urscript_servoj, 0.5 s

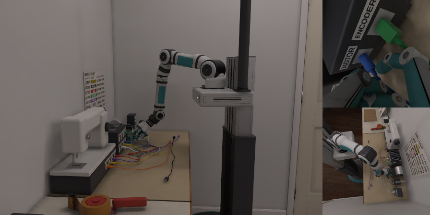R joints 44 71 102 -60 -43 -135, 557 -277 34, 72 11 -68, -64 49 -59, 27, tips 0 25 112, 12 -4 134, -16 -18 78, -9 13 135, -27 -8 147. Torso joints 814. Base. Camera 384 1657 561, -1 -99 -15, -100 1 0
servoj([0.7703, 1.2309, 1.7759, -1.0387, -0.7473, -2.3563])
rq_move(211)
set_thumb([0.000, 0.025, 0.112])
set_index([0.012, -0.004, 0.134])
set_middle([-0.016, -0.018, 0.078])
set_ring([-0.009, 0.013, 0.135])
set_little([-0.027, -0.008, 0.147])
set_torso([0.814])
set_base([0.000, 0.000, 0.0000])

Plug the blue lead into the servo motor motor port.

servoj([0.7952, 1.1617, 1.8732, -1.0311, -0.7620, -2.3893])
rq_move(202)
set_thumb([0.000, 0.028, 0.107])
set_index([0.019, -0.006, 0.138])
set_middle([-0.015, -0.018, 0.082])
set_ring([-0.013, 0.018, 0.139])
